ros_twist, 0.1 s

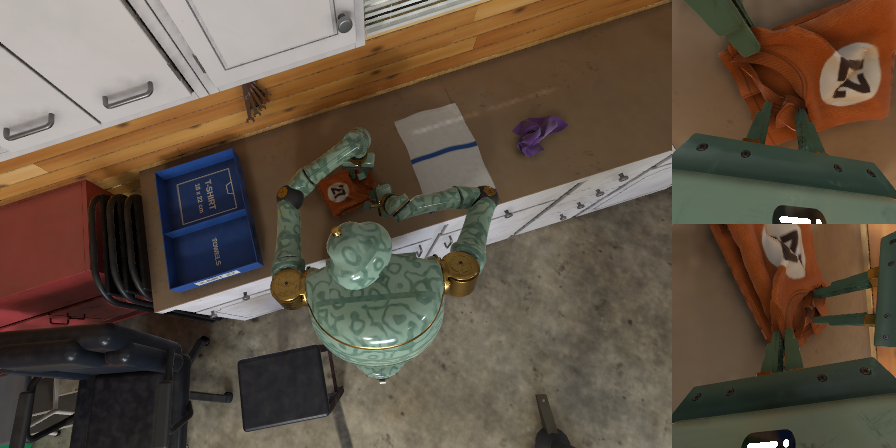R 440 -34 48, 58 39 -72, 74 12 66, 4. L 524 9 49, -10 3 -99, 17 98 1, 33. Base. Camera -69 7 1246, 32 8 -94, -7 -99 -11

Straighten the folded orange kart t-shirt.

right_twist: {linear: {x: 0.000, y: 0.000, z: 0.000}, angular: {x: 0.00, y: 0.00, z: 0.00}}
right_gripper: {position: 0.007}
left_twist: {linear: {x: -0.004, y: 0.003, z: -0.032}, angular: {x: -0.04, y: -0.01, z: 0.00}}
left_gripper: {position: 0.026}
cmd_vel: {linear: {x: 0.000, y: 0.000}, angular: {z: 0.00}}
